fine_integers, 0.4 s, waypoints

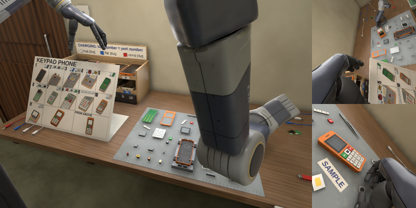R 479 -405 827, 0 0 -100, 94 35 0, 12, tips 18 28 106, 17 66 108, 6 43 74, -10 40 66, -21 39 59. L 429 195 1153, 0 0 -100, -42 91 0, 96, tips 15 12 123, 21 -106 124, 4 -106 125, -13 -107 122, -28 -104 102. Base. Camera -141 -245 1294, 83 25 -49, 29 -96 1
47898,-40532,82662,17970,25756,24,1206,1758,2751,10644,1733,6600,10787,627,4314,7435,-983,4023,6638,-2103,3929,5935,42905,19511,115284,6809,-30657,30,9600,1504,1202,12308,2110,-10566,12423,400,-10620,12530,-1255,-10688,12155,-2816,-10437,10222,0,0,0

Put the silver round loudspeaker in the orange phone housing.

47972,-40656,83668,17963,25753,9,1165,1750,2778,10642,1681,6590,10789,623,4314,7445,-1057,4024,6571,-2157,3944,5909,42901,19543,115272,6813,-30667,28,9600,1504,1202,12308,2110,-10566,12423,400,-10620,12530,-1255,-10688,12155,-2815,-10437,10222,-18,-13,-1
